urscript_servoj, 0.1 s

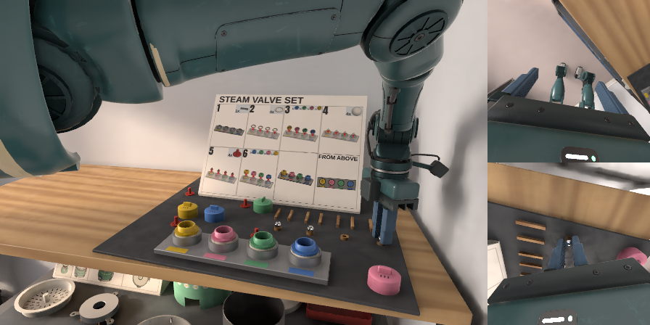R joints 32 104 -74 70 -61 57 -123, 211 -717 846, 0 0 -100, -99 14 0, 15. L joints 98 37 -79 111 -78 103 -105, 398 124 1057, 0 0 -100, 0 -100 0, 110. Torso joints 380. Base. Camera -245 -308 1141, 93 -27 -26, -28 -96 -1
servoj([0.5606, 1.8169, -1.2898, 1.2242, -1.0628, 1.0032, -2.1416]) # right
rq_move(219) # right
servoj([1.7107, 0.6510, -1.3743, 1.9334, -1.3626, 1.7910, -1.8247]) # left
rq_move(0) # left
set_torso([0.380])
set_base([0.000, 0.000, 0.0000])

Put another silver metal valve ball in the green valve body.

rq_move(233) # right
